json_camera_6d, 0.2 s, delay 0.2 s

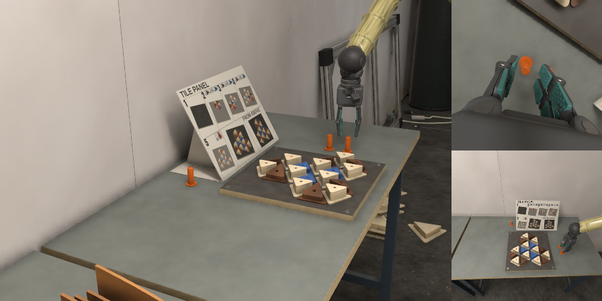R 409 -71 1704, 3 94 35, -96 -7 28, 40. Base. Camera 625, -3 -94 -35
{"arm": {"position": [0.409, -0.071, 1.704], "rotation": [-0.283, 0.341, -0.896, -0.959, -0.068, 0.277], "gripper": 0.040}, "base": [0.000, 0.000, 0.000]}

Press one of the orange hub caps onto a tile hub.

{"arm": {"position": [0.410, -0.059, 1.710], "rotation": [-0.282, 0.344, -0.895, -0.959, -0.069, 0.276], "gripper": 0.040}, "base": [0.000, 0.000, 0.000]}
